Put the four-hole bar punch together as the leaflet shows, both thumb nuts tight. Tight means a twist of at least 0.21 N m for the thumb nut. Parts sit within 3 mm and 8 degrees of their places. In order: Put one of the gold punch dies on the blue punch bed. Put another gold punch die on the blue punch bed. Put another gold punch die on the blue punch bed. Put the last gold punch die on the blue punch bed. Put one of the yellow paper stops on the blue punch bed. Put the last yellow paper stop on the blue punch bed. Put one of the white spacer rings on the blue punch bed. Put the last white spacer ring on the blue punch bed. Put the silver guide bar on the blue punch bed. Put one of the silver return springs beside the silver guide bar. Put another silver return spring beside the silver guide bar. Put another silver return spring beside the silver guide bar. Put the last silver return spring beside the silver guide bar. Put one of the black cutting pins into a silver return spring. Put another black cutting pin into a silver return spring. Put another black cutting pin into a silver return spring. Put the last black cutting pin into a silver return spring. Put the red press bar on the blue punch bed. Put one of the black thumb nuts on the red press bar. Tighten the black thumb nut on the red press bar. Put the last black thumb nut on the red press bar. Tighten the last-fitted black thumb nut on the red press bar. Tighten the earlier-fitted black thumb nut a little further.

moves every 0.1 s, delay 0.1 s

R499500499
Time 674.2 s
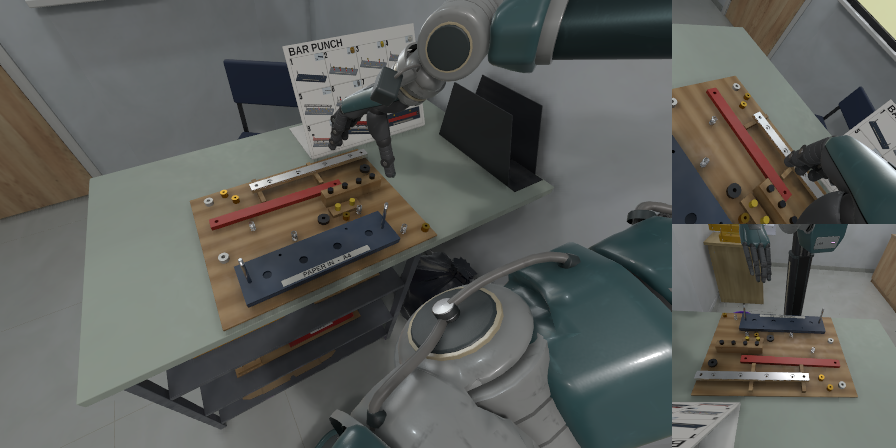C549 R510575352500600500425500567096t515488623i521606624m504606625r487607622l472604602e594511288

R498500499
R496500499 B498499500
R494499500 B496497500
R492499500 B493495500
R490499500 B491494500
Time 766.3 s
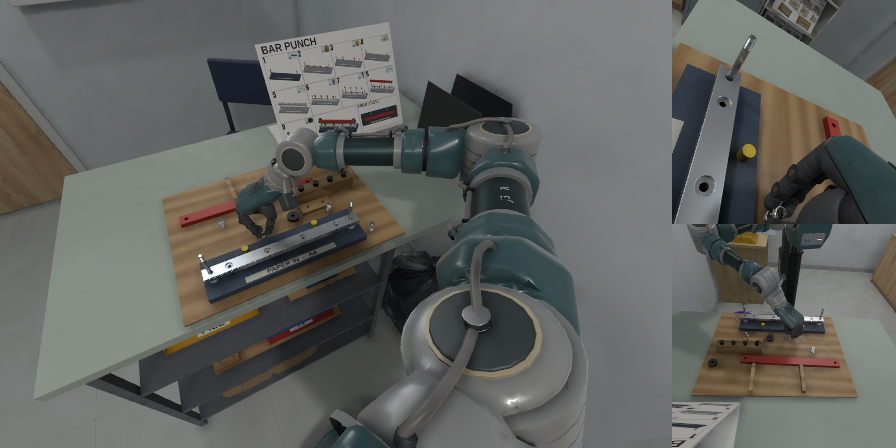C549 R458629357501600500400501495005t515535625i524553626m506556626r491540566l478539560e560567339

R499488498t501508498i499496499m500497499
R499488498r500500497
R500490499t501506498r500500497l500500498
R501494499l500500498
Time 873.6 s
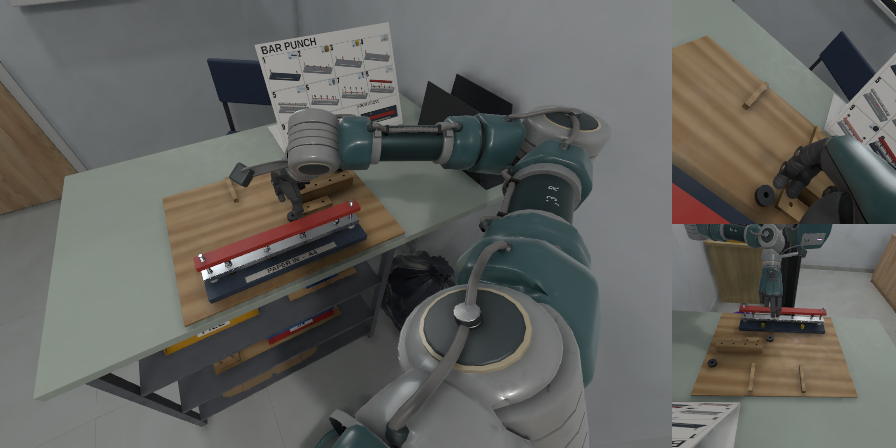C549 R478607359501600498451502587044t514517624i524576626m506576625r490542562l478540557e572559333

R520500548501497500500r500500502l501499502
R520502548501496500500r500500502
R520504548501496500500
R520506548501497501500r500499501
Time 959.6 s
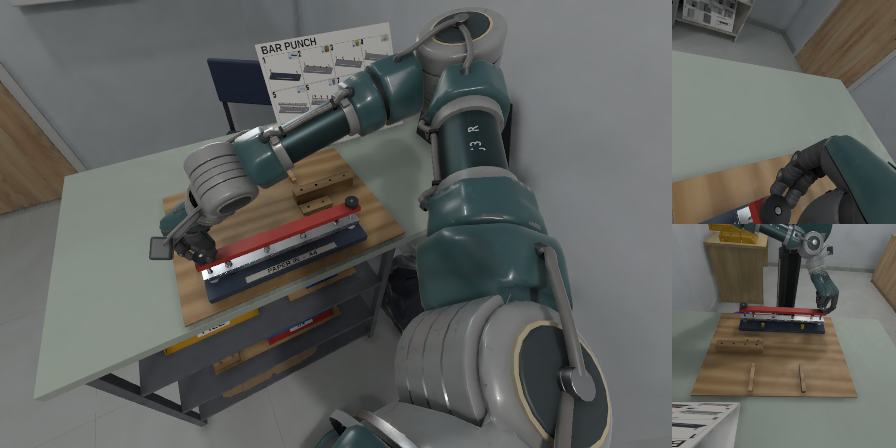C549 R439610327500600500410501543021t515529624i524566625m506564625r490542556l478542551e536537345

R499500498501557500500e444491498
R499500498501558499500
R499499498501558499500e442498491
R499499498501555499500t503513496i499494498m500495498
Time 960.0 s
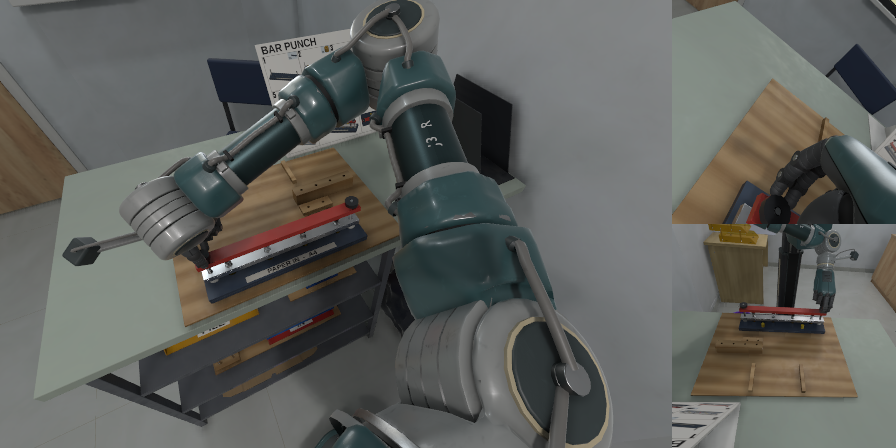C549 R439610327500600499467501594021t515529624i524566625m506564625r490542556l478542551e515534345

R499499498501537499500t501505499i500498500m500498500
Rt500499500i500501500m500501500
R500499499501498500500i500501500m500501500
R500500499501488500500t501498500i500502500m500501500
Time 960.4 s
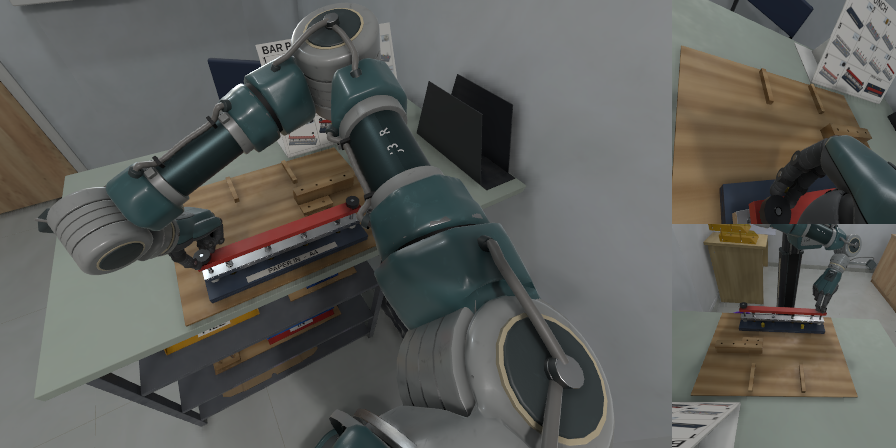C549 R440610327500600499519501598022t514528624i524566625m506565625r490542556l478542551e502536342

R500500499500471500500t501498500i500503500m500502500e522494504
R500500499500455500500t501495500i500505500m500506500r500500501l500500501
R501498498500446500500t501493500i500506500m500509499r500500503l500499503
R501499498500444500500i500504500m500507500r500499504l501497504e558505507
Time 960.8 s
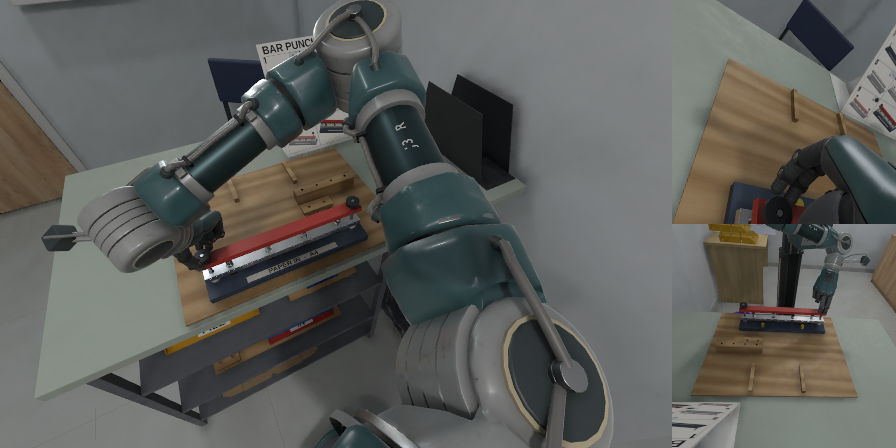C549 R439610327500600500481500598029t515525624i524570625m506568625r490542556l478542551e511534344

R501499499500445500500t500497500m500503500r500498507l500499504
R500499499500446501500l500499502e553507500
R500500499500452501500r500500503l500500502e538501497
R500500499500459501500r500500502
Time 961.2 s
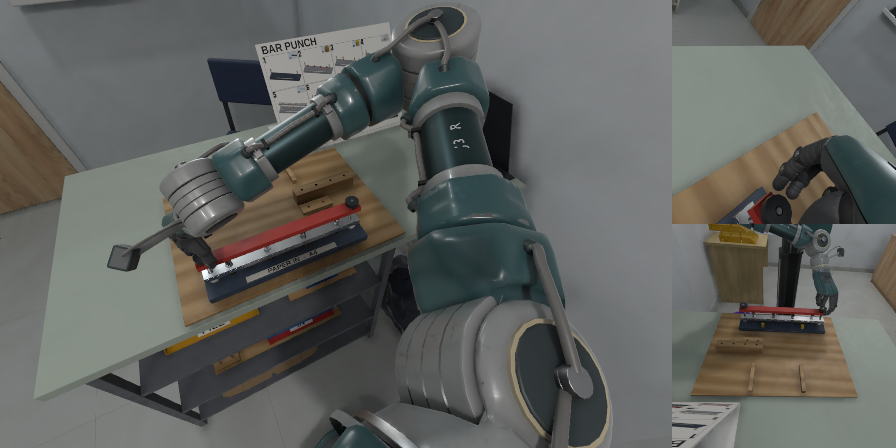C549 R439610326501600500417501555039t515520624i524574625m506575625r490540563l478540555e532536345

R500500499499463500500r500500502l501500502
R500499500499465500500
R499499500499467501500l500500502e507509501
R499499499500468501500r500500501l500500502
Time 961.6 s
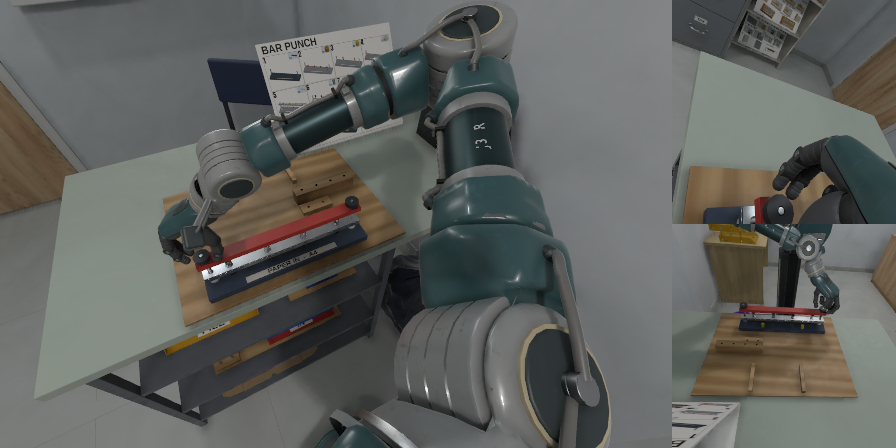C549 R440610327501600500400501502039t515519624i524574625m506574625r490540565l479539557e539535344

R500500499500467500500
R500499499500464500500
R500499499500461501500
R500499499500457501500
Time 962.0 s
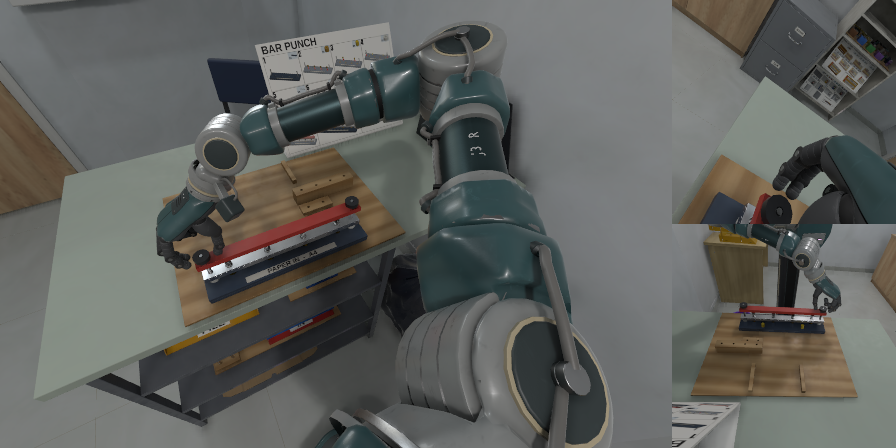C549 R439610327501600500410501456039t515519624i524574625m506574625r490540566l479539559e538541346

R500500498500451500500e465512504
R499500498500446499500
R499499498500443500500e450505499
R500500498500443500500
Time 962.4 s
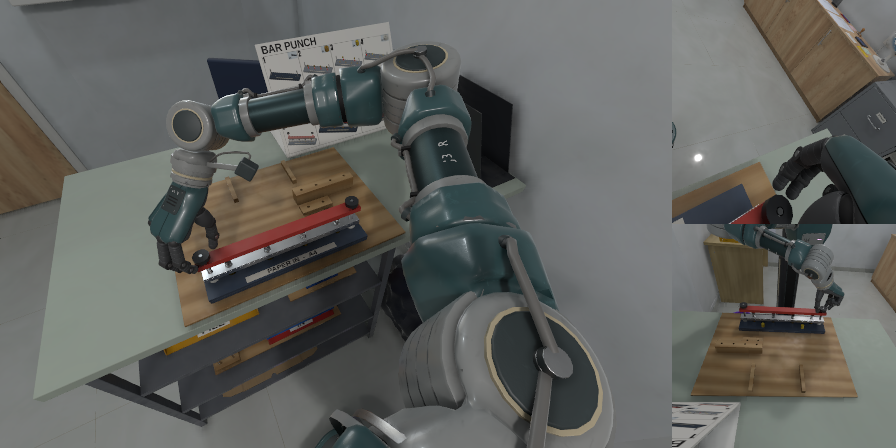C549 R439610327500600500459500409039t515519624i524574625m506574625r490540566l479539559e525547347

R500500499500444499500e448503493
R500500499501444499500
R500500498501443499500e456498488
R500500499501454499500
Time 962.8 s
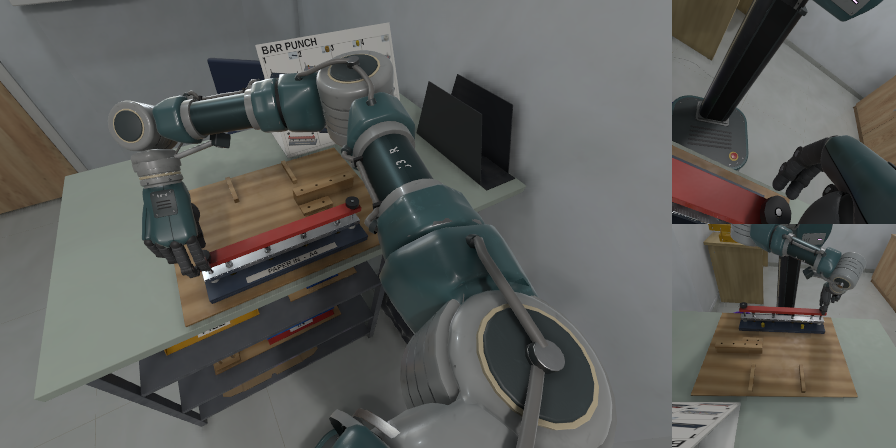C549 R439610327499600499538499407039t515519624i524574625m506574625r490540566l479539559e505549345

R500499500501475499500
R501499500
hold
hold
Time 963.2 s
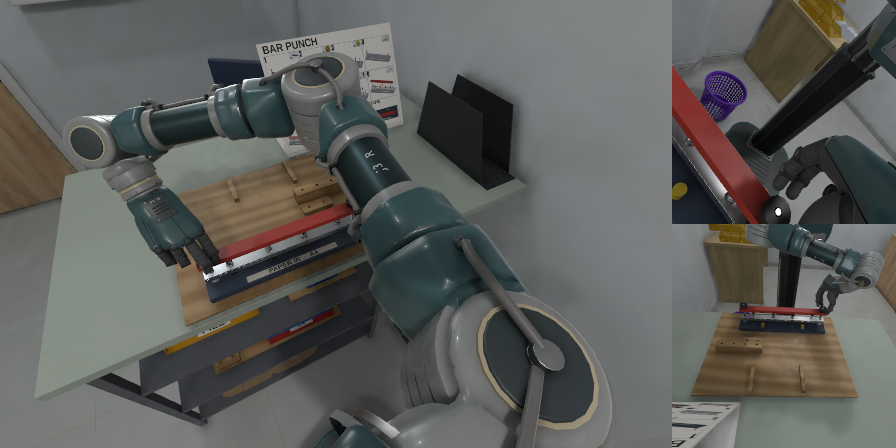C549 R439610327500600499573499431039t515519624i524574625m506574625r490540566l479539559e497548342

R500500499501500500500
Rt500502500i500498500m500498500
R500500499t500505500i500496500m500496500
R499501498i500496500m500496500
Rt500504500i500496500m500496500
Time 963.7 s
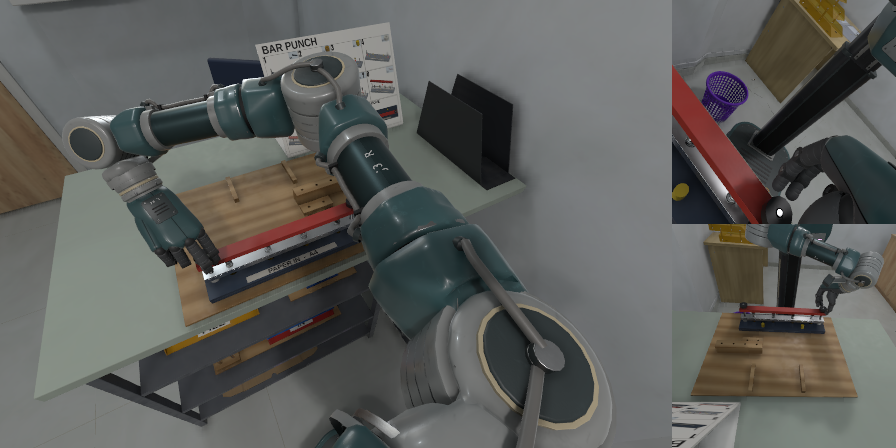C549 R439610327500600500573500431036t515521624i524572625m506573625r490540566l479539559e497548342

Rt500504500i500496500m500496500
R500499499t500504500i500496500m500496500
Rt500504500i500496500m500496500
Rt500504500i500501500m500496500
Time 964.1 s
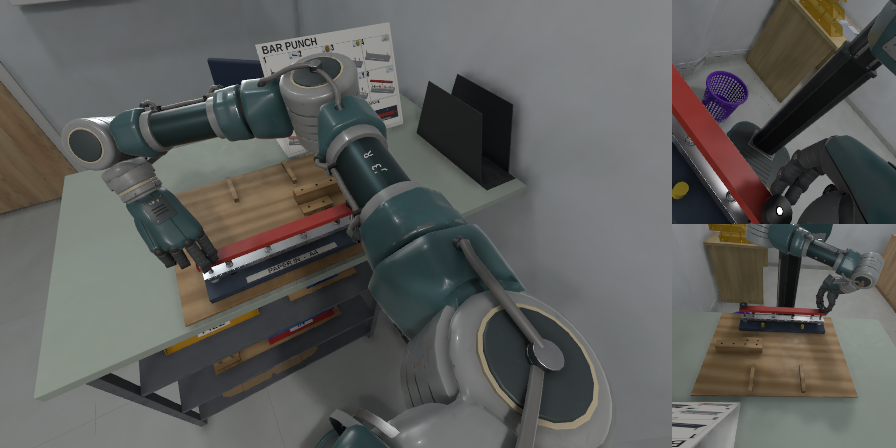C549 R439610327500600500573500431026t515526624i524568625m506567625r490540566l479539559e497548342

Ri499498500m500499500
Rt501514496i499492498m500494498r500500498l500500499
R500500499500502500500t502521493i498488497m500490496r500500497l501500497
R500500499500519500500e511498503
R501500499501539500500t502520493i498487496m500489496r500500497
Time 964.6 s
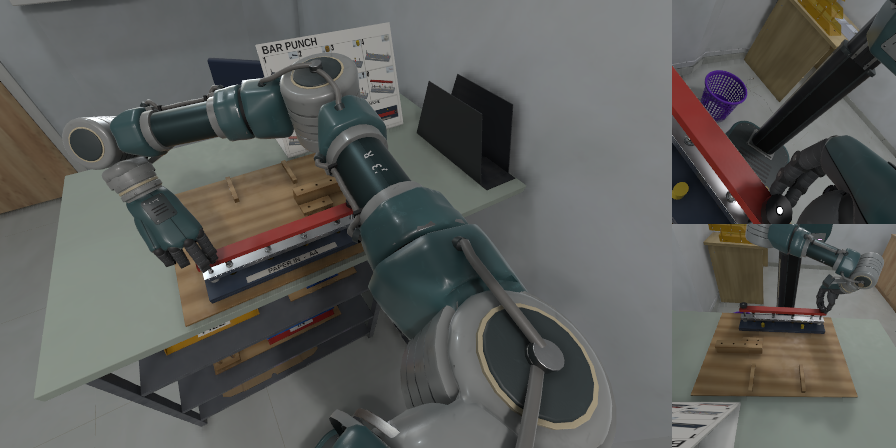C549 R439610327500600500570500429021t515530624i524567625m506565625r490540564l479539557e497548342

R501499499501551500500t502521493i498486496r500500497l500500498
R501499499500553500500t503524491i498485495m499487495l500500498e543501510
R501499499500554501500t505528489i498484495m499486494r500500497l500501498
R501499498500554501500t506529488i498484495r500500497l500501498e550497506
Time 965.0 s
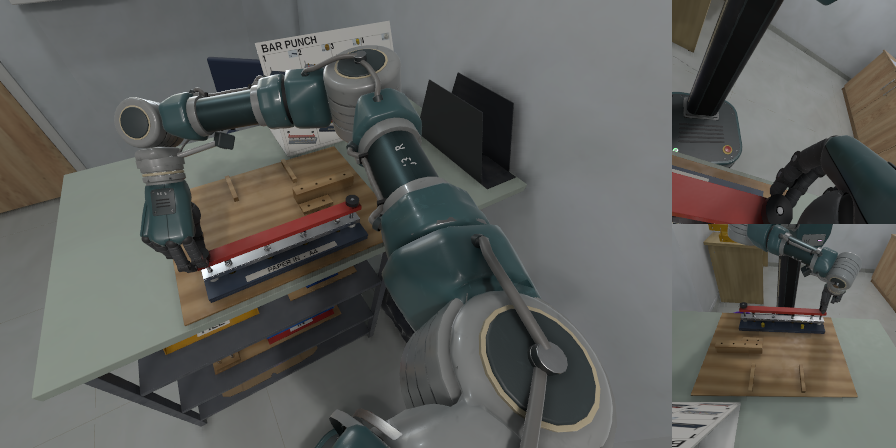C549 R439609327501600500507500400020t513530624i524566625m506565625r490540561l479539555e510547346

R501499498500553501500l500501498
R501499498500553501500i497484495r500501497l500501498
R501499498500552501500e541490497
R500499498500549501500
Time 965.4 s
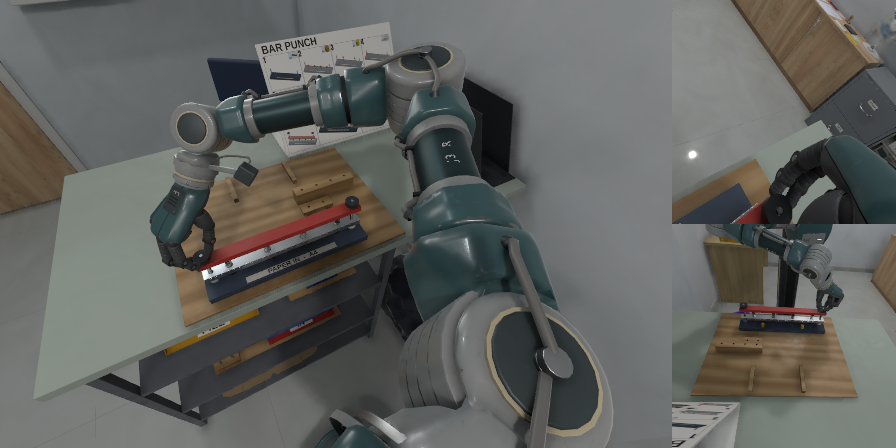C549 R439610327501600500435501424019t513531624i524566625m506564625r491541558l479541552e529546347

R500499497500535501500i497483494r499501499l500501499e517482495
R500499497500516501500t506528489
Rt506527490i497484495m500487495r499501499
Rt507529488m500487494r500501499
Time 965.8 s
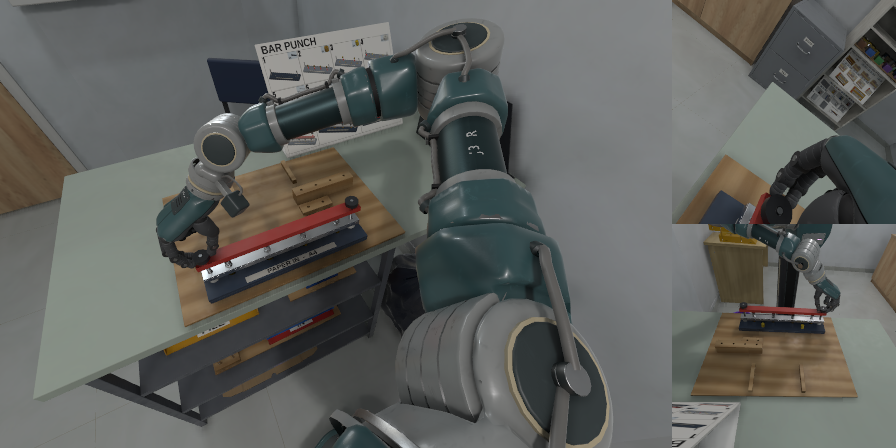C549 R439610327500600500410500455019t514530624i524565625m506564625r490542556l478542551e538540345

Ri498484495
R500499498500509500500
R500499498500521499500r500501500
R500500497501529499500
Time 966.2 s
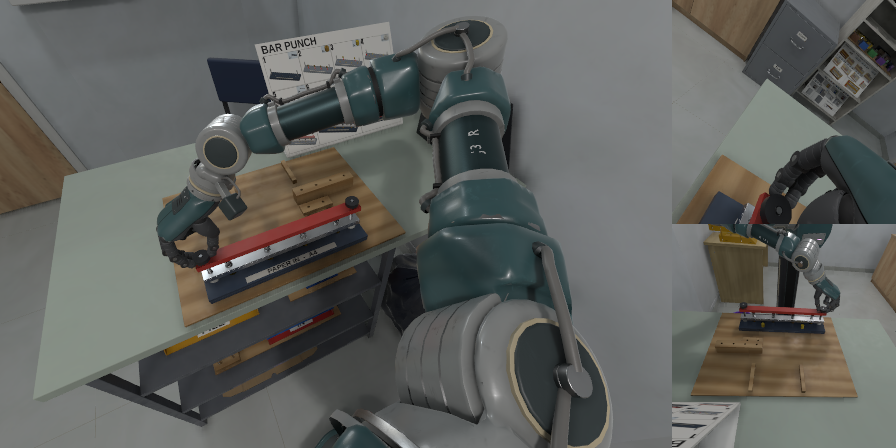C549 R439610327500600499407500464019t515530624i525565625m506564625r490543556l478542551e538539345

R500500497501531500500e503495498
R500500497500533500500e506512502
R500500497500534500500e503521504
R499500497501534500500e497522505
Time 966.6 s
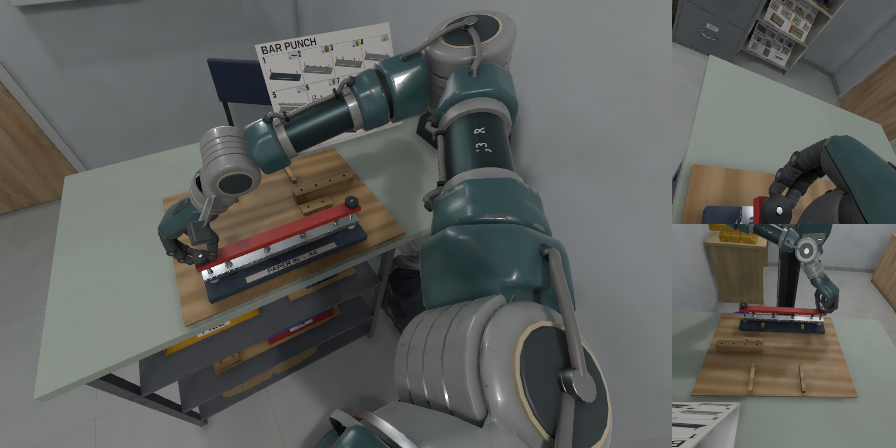C549 R439611327501600499400501508019t514530624i525565625m506564624r490543556l478542551e540538345

R499499497501524500500
R499499498
Rt508530488m499487495
hold
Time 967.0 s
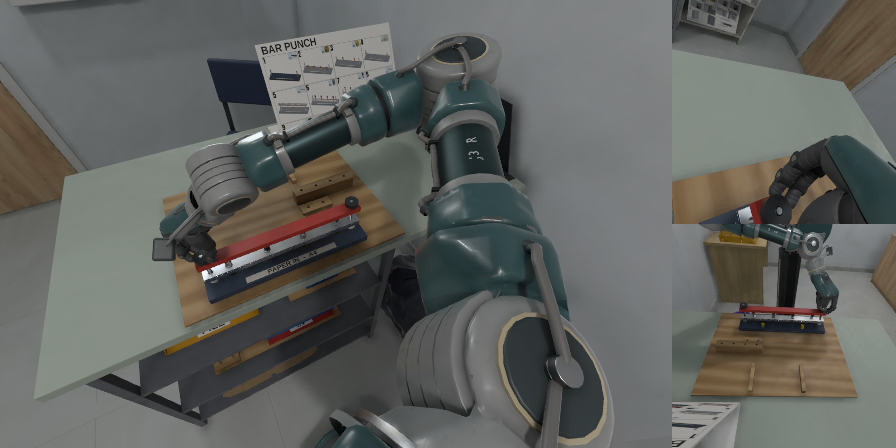C549 R439611327501600500406501535019t514530624i525565625m506564624r490543556l478542551e538543346

R499499498501501500500
R499500498501515500500
R499500497500533500500
R499500497500543500500
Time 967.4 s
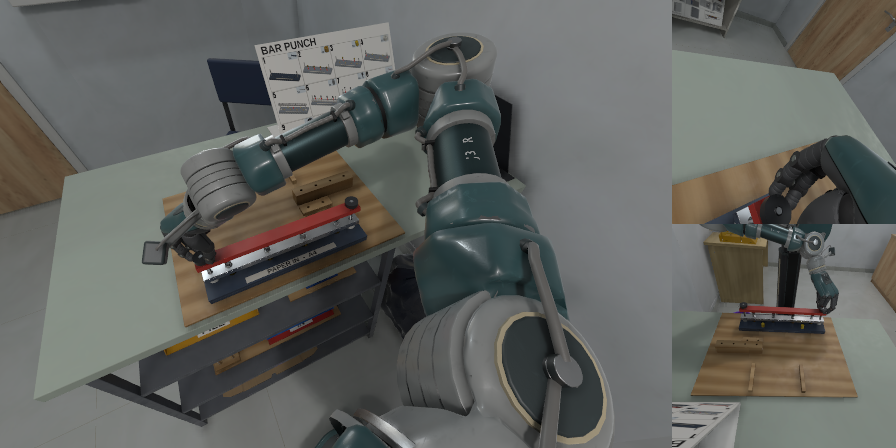C549 R439611327500600500412500548019t515530624i525565625m506563625r490543556l478542551e537543346

R498500497501545500500t508530488i496483495m500488495
R498499498501531500500e469497500
R498499498501514500500
hold
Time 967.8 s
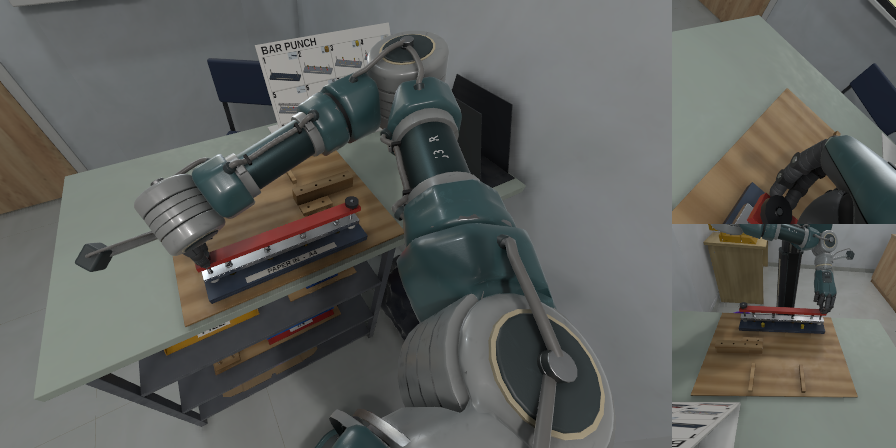C549 R439610327500600500447500585019t514530624i523565626m506563625r490543556l478542551e523543347

hold
R499500498500520499500
R498500499500541499500e457501495
R498500498500551499500
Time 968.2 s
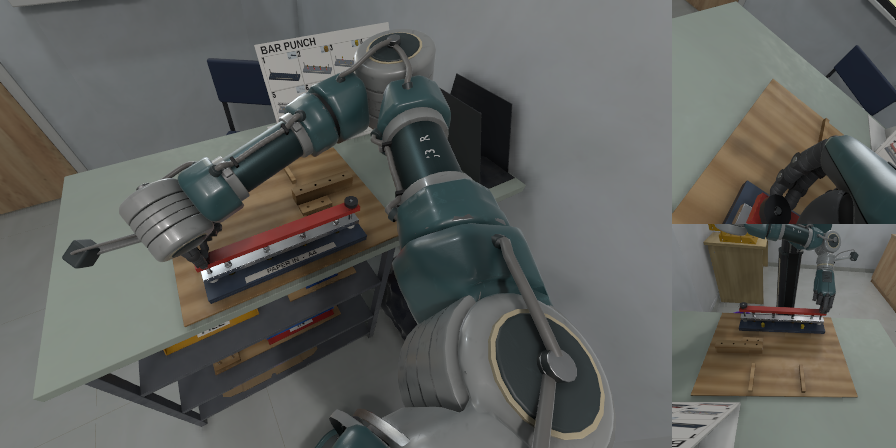C549 R439610327500600500464500593019t515530624i523565626m506563625r490543556l478542551e518543346

R498500498501549500500e456494490
R499500498501532500500
hold
R499500499
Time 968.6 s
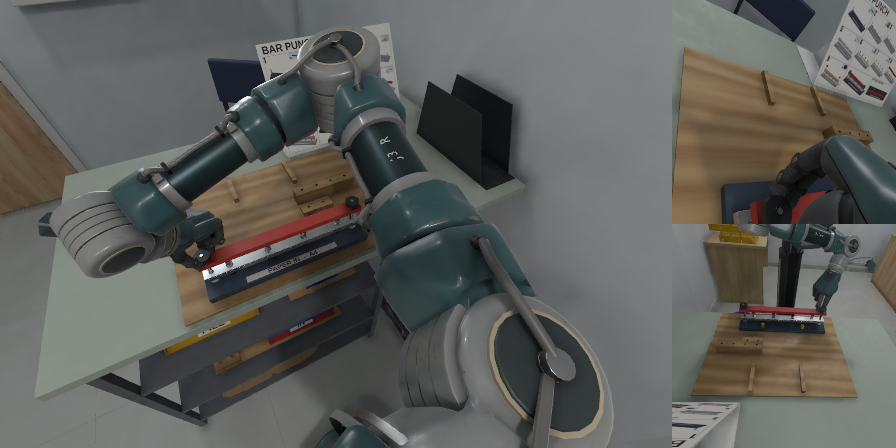C549 R439610327500600500519500598019t513530624i523565626m506564625r490543556l478542551e502541344

hold
Rt508523492i498487496m500490496
Rt503508498i499496499m500497499
Rt500499500i500501500m500501500
R499500499500495500500t500499500i500501500m500501500e503496500
R499500499500486500500t501499500i500502500m500502500
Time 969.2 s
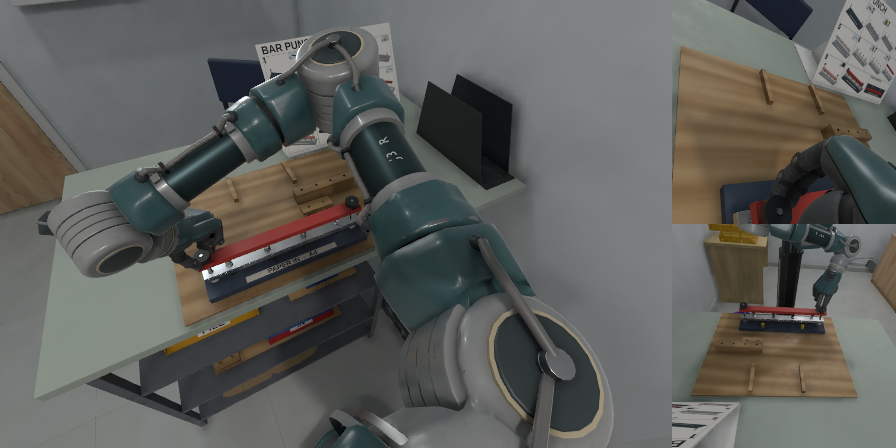C549 R439610327500600500519500598022t513528624i523566626m506565625r490543556l478542551e502541343

R499499499500469500500t501498500i500502500m500502500
R500500499500454500500t501495500i500505500m500505500r500499501l500499501
R501499498500445500500t502491500i500507500m500509500r500500503l500500503e554500508
R502499498500443500500m500507500r500498506l500499504
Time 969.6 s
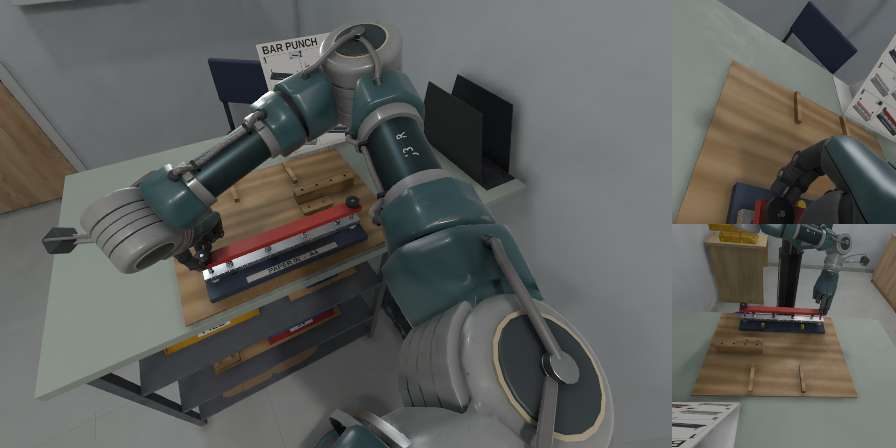C549 R439611327500600500478500598028t513525624i523569626m506568625r490543556l478542551e512540345

R501499499500444500500t501497500m500503500r500499503l501497504e559504502
R501500499500446500500r500497504l501498505
R500499499500452501500r500498504e538497496
R500499500499459501500
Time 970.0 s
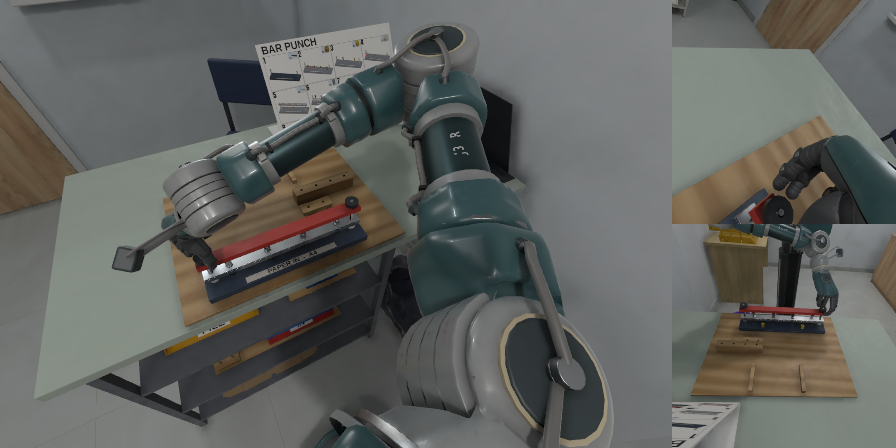C549 R439611326501600500415501552040t515519624i523575626m506575625r490541561l479539556e533541346

R500499500499463500500i500499499l500500502
R500499500500465500500r500501501
R500499500500466501500r500501501
R499499499500467501500e500514502
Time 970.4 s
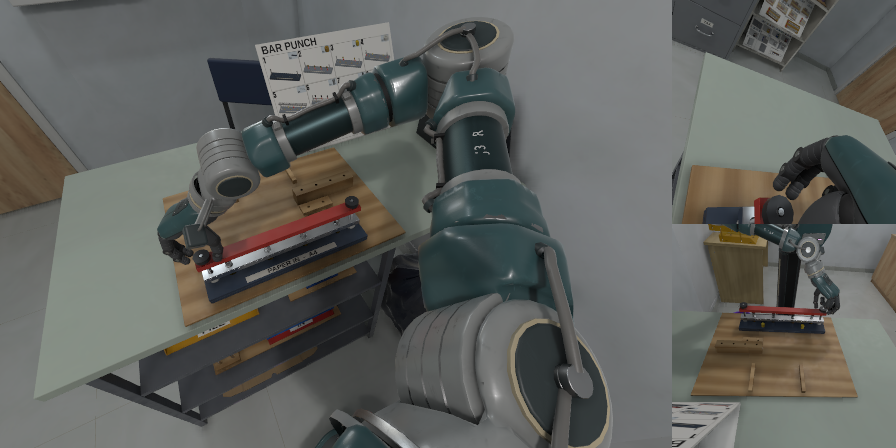C549 R439611327501600500400501499039t515519624i523574625m506574625r490540565l478539559e540539345

R499500499500465500500r500500501e496526504
R500500499500460500500e491534505
R500499499499457500500
R500499498499452500500
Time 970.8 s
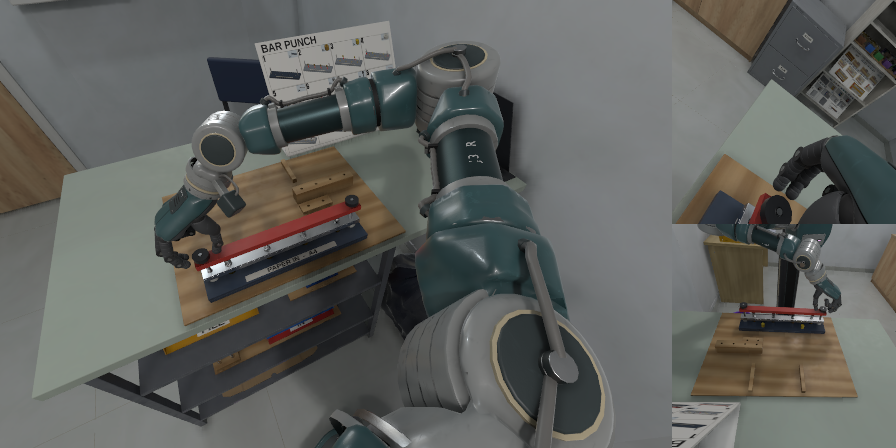C549 R439609327501600501414501450039t515519624i523574625m506574625r490540566l478539560e538547346

R499499498500448500500
R500500498500462501500
R500500498500483500500
hold
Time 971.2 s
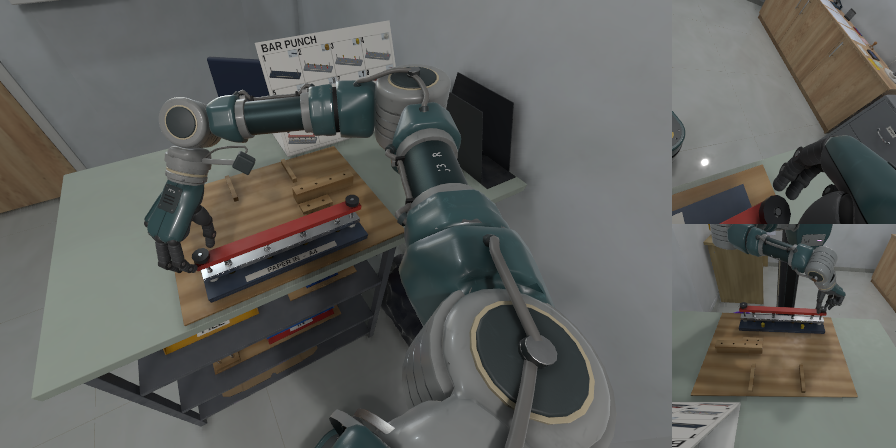C549 R439609327500600500461500408039t515519624i523574625m506574625r490540566l478539560e526553347

hold
hold
R500500499500500500500
Rt500504500i500497500m500495500
R500499499t500505500i500496500
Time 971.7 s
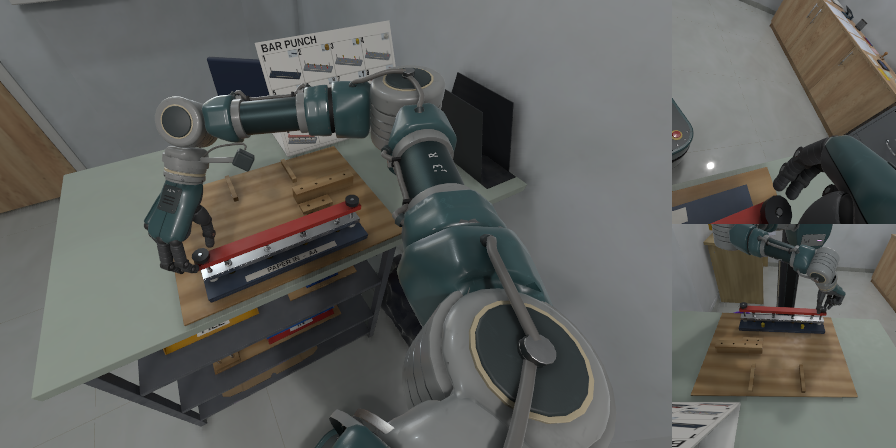C549 R439609327500600500464500407039t515519624i523574625m506574625r490540566l478539560e525553348

Rm500495500
R500499499t500504500i500496500m500495500
Rt500504500m500495500
Rt500504500i500496500m500495500
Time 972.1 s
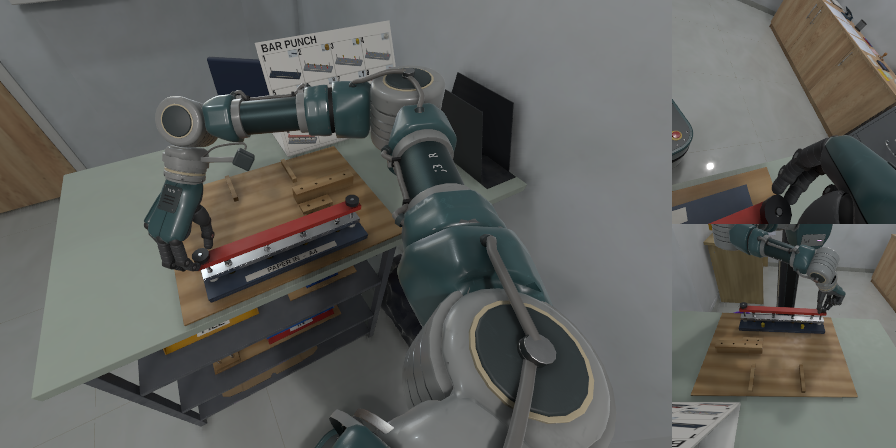C549 R439609327500600500464500407029t515524624i523569625m506568625r490540566l478539560e525553348

Rt500504500i500496500m500495500
Rt500499500m500500499
Rt501509498m500495498r500500499l500500499
Rt502521494i499493498m500490496r500500497l500500497
R501500499500509500500t503526491i499490497m500487495l501500497
R501500499501530500500t502521493i499491497m500489496r500500497
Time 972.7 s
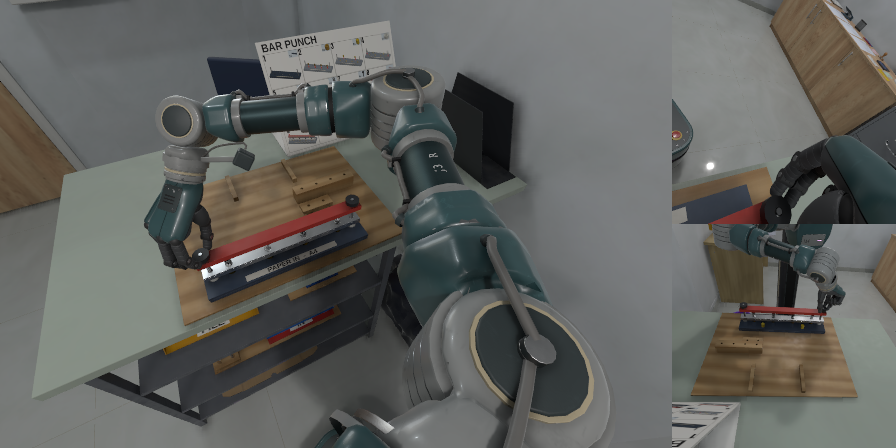C549 R439609327500600500464500407022t515528624i524566625m506565625r490540565l478539559e525553348

R501499498501546500500t503525491i498488496m499486494r500500497l501501498e536494498
R500499498500549500500t505527490i498488496m499484493l501501498e535485496
R499499499500545501500t507529489i498487496m499481492r500500497l500500498
R499499499500532501500r500500497l500500498
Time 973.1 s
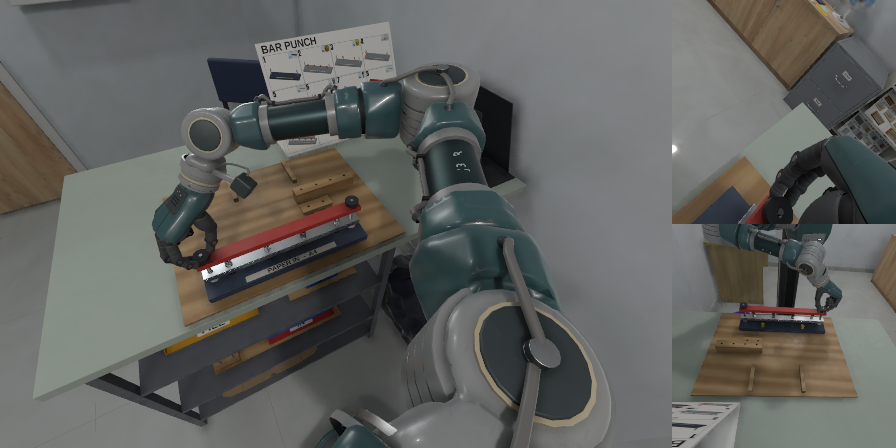C549 R439609327501600500421501438020t512529624i524564625m507566626r490540561l479540556e536550347

Rt509530488l500500498
R499499500500504500500t510530488r500501498l500501498
hold
Rt512530488m497481492r499501498l500501498
